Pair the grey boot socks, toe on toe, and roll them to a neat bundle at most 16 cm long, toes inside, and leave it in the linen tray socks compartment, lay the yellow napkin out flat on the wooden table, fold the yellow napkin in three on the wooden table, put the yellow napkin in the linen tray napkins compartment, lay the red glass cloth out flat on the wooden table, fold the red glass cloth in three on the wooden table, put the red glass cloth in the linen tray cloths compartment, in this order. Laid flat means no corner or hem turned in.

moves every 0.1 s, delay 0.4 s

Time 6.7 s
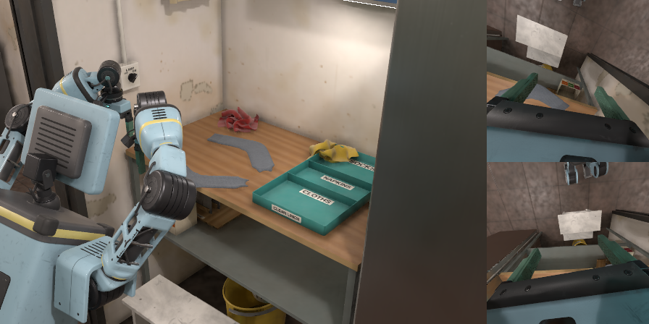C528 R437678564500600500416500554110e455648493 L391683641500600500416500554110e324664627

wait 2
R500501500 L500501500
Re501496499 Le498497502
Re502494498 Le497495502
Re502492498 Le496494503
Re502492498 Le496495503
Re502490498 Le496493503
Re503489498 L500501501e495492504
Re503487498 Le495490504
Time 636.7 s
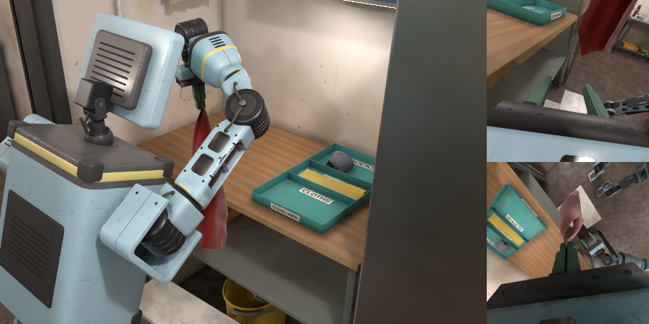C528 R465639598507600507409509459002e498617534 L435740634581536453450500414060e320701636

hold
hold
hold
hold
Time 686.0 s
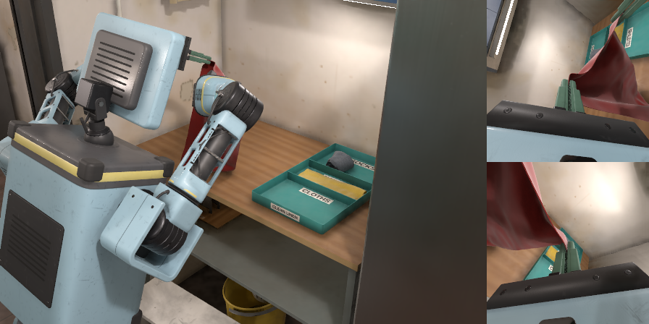C528 R502651646561536570556417494002e492614536 L467628679592533522474592470003e351646650

R511468515490492491500 L504492517499508497500
R512471515492493492500 L506494516499507498500
R511475514493494492500 L506495515499506498500
R509480510494496494500 L505496512499504498500
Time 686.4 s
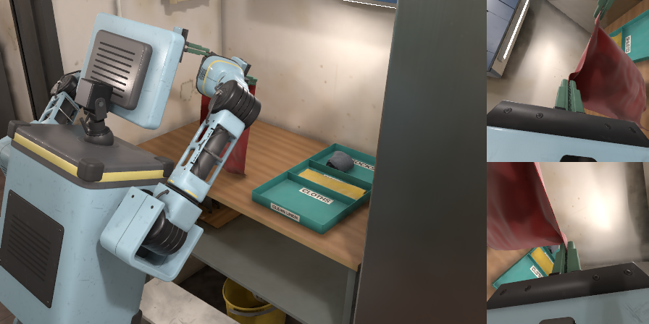C528 R505637651559538571545411510002e491613537 L466624685595529511475592471003e355649651

R506486507496497496500 L504497508500503498500
R503492504 L502498504
hold
hold
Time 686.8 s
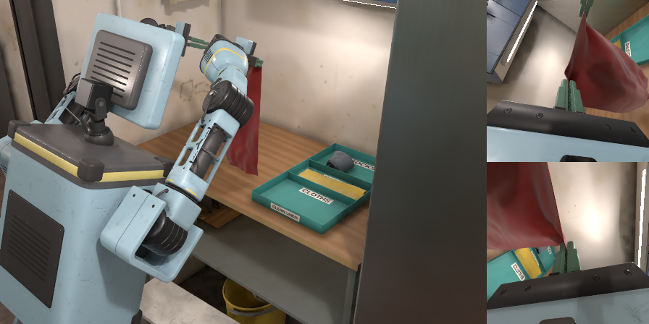C528 R510623658556540572530409528002e487615542 L468621693597525499476593472003e365648650

hold
hold
hold
hold
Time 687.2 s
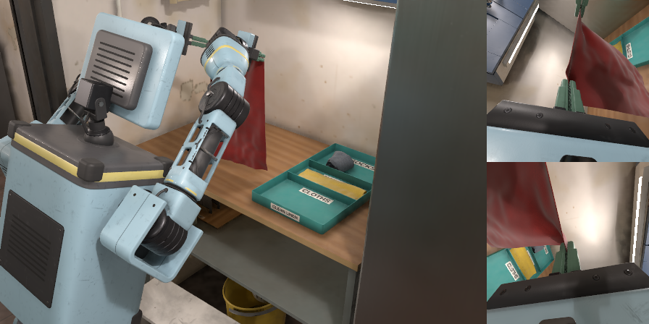C528 R511621659556541572528409530002e484616545 L469620695597524497476593473003e369647649

hold
hold
hold
hold
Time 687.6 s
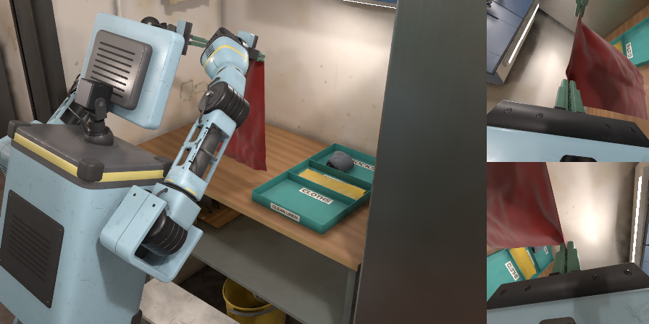C528 R511621659556541572528409530002e484616545 L469621695597524497476593473003e369647649

hold
hold
hold
hold
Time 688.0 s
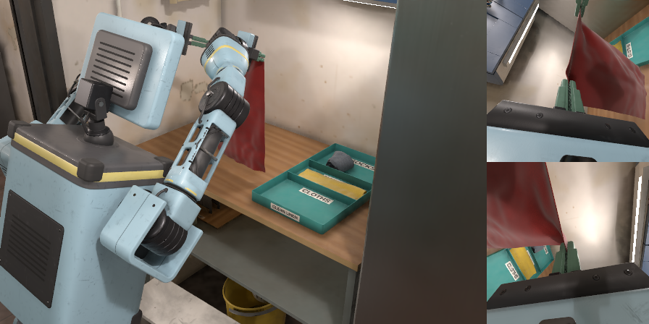C528 R511621659556541572528409530002e484616545 L469621695597524497476593473003e369647649

hold
hold
hold
hold
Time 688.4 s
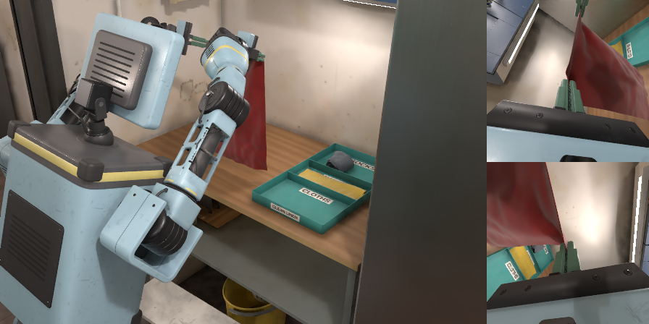C528 R511621659556541572528409530002e484616544 L469621695597524497476593473003e369647649

hold
hold
hold
hold
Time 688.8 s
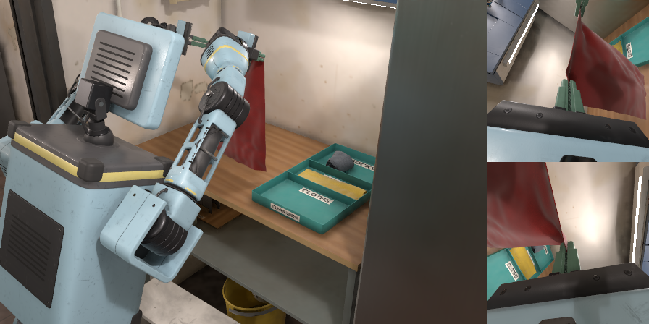C528 R511621659556541572528409530002e484616544 L469621695597524497476593473003e369647649

hold
hold
hold
hold
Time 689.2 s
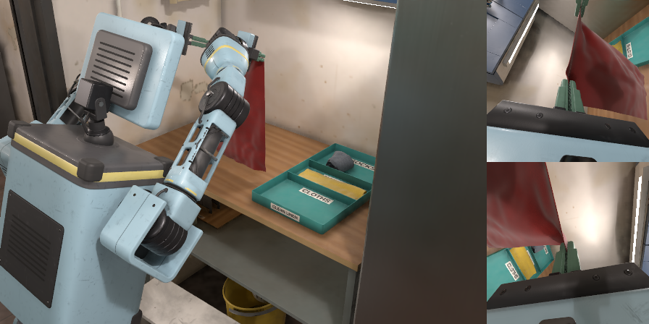C528 R511621659556541572528409530002e484616544 L469621695597524497476593473003e369647649

hold
hold
hold
hold
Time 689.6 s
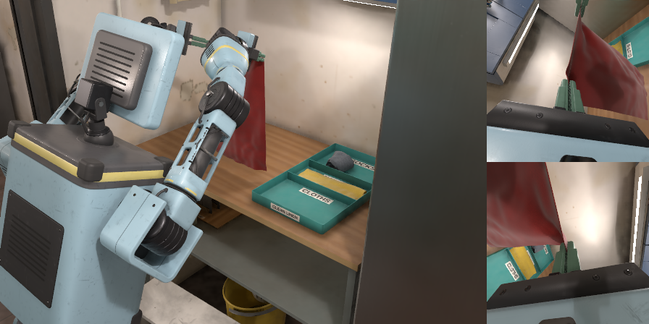C528 R511621659556541572528409530002e484616545 L469621695597524497476593473003e369647649

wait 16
R500503499 L500504501
R500507499 L499508501
R500512499 L498513502
R500515498 L497517502
R499518497 L496521500
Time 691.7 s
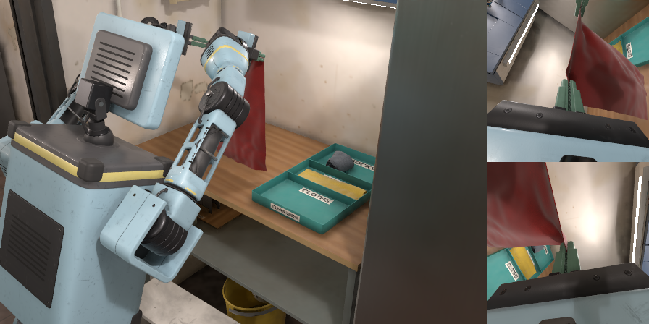C528 R511621659556541572528409530002e484616544 L469621695597524497476593473003e369647649

R498519496 L495522498
R496520494 L494521496
R494519491 L492520494
R492518488 L490519491
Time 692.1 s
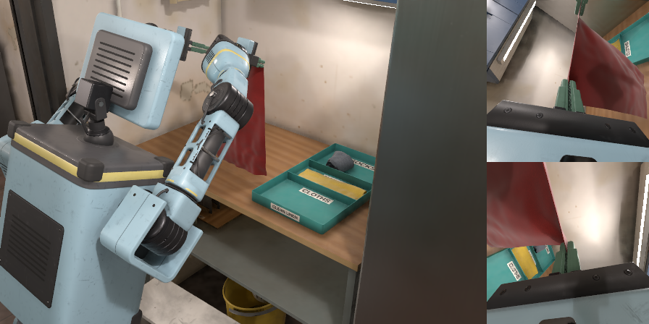C528 R511625659556541572527409530002e487616543 L469626695597524497476593473003e367651651

R491517487 L489517490
R490516487 L488516489
R490516487 L488516489
R490516488499500500500 L488516489
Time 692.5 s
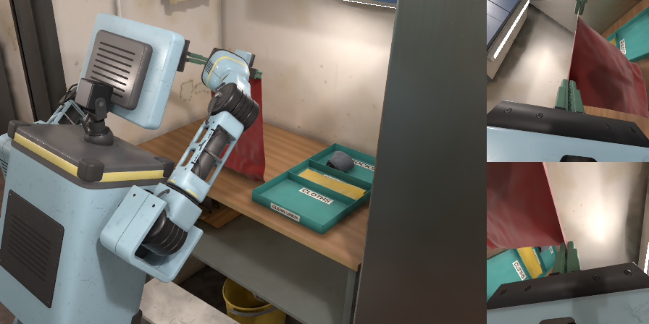C528 R508635656556541573527409530002e490616540 L466636693597524497476593473003e360658652

R491516488 L489516489
R491516488 L489517489
R490516488e500495495 L489517489
R490516488 L488517489
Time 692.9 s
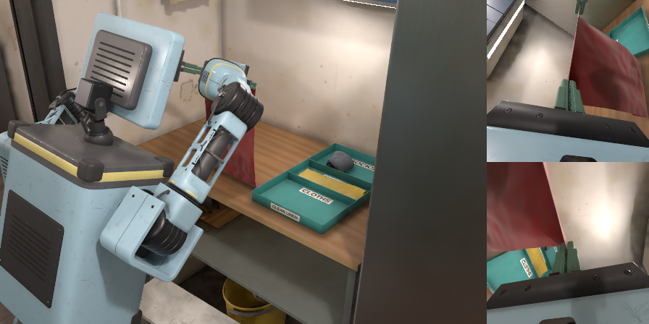C528 R504642650555541573527409530002e493614536 L461643687597524497476593473003e350663653

R490516488e506503497 L488517489
R490517489e511509499 L489517489e481504496
R491517489 L490517489
R491515488 L489516489
